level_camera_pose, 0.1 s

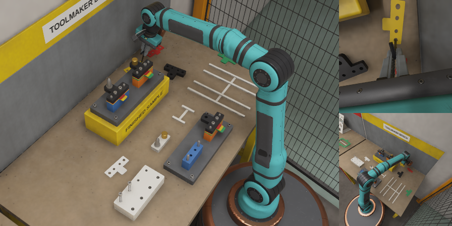R -32 1213 1401, -16 98 10, -83 -19 53, 6. Camera 1292, 5 76 65, 100 -7 0
R492803600484598510417481553006

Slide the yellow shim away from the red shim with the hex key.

R494803602485598510417482553000
